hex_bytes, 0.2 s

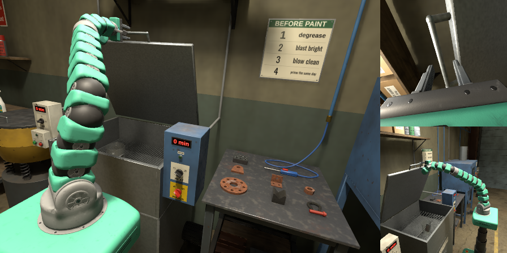R -368 -126 1263, 34 1 94, 0 100 -1, 44. Camera 653, 2 31 95, 100 -7 0

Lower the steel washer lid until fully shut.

7EE7F686381080A80B998
